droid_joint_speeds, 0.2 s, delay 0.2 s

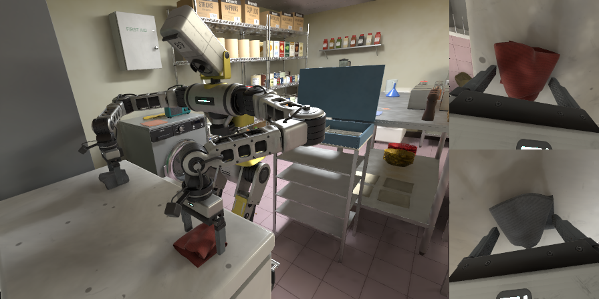R joints 87 42 -95 97 -93 83 -118, 461 -184 882, 0 0 -100, -12 -99 0, 110. L joints 79 64 -86 94 85 -84 31, 453 355 877, 0 0 -100, 2 -100 0, 110. Torso joints 390. Base. Camera 717 721 1266, -66 -67 -34, -70 71 -6

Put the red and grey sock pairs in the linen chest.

[0.00, -0.02, 0.00, -0.02, 0.00, 0.00, 0.00, 0.00, 0.00, 0.00, 0.00, 0.00, 0.00, 0.01, -0.01, 0.00, 0.000, 0.000, 0.000, 0.00]
